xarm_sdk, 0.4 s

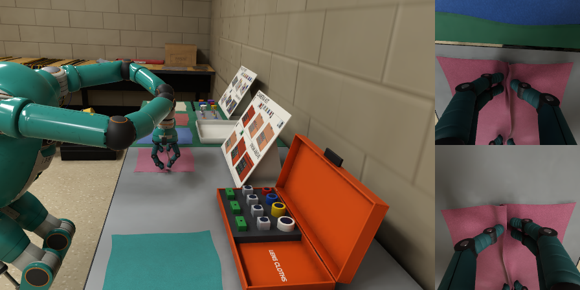R 538 4 17, 0 0 -100, -100 -2 0, 10, tips 0 -15 145, 12 12 146, -12 13 146. L 533 177 17, 0 -1 -100, 100 1 0, 10, tips 0 14 145, 12 -14 146, -12 -13 146. Base. Camera 560 -1168 518, 14 93 -34, 99 -13 5
right.set_servo_cartesian([537.6, 4.2, 16.7, 179.8, 0.0, -89.0])
right.set_gripper_position(68)
right.move_thumb(0.0, -14.8, 144.9)
right.move_index(11.5, 12.1, 146.2)
right.move_middle(-11.5, 12.8, 146.2)
left.set_servo_cartesian([533.2, 176.6, 16.7, 179.9, 0.5, 90.8])
left.set_gripper_position(69)
left.move_thumb(0.0, 13.5, 144.9)
left.move_index(11.5, -14.2, 145.9)
left.move_middle(-11.5, -13.5, 146.2)
base.move(0.0, 0.0, 0.0)

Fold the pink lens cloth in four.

right.set_servo_cartesian([537.6, 3.9, 13.1, 179.6, -0.1, -89.0])
right.set_gripper_position(0)
right.move_thumb(0.0, -9.5, 145.7)
right.move_index(11.5, 5.9, 147.1)
right.move_middle(-11.5, 6.4, 147.1)
left.set_servo_cartesian([532.9, 177.6, 13.8, 180.2, 0.4, 90.8])
left.set_gripper_position(0)
left.move_thumb(0.0, 6.0, 145.4)
left.move_index(11.5, -7.6, 146.4)
left.move_middle(-11.5, -6.2, 146.8)
base.move(0.1, 0.0, 0.0)
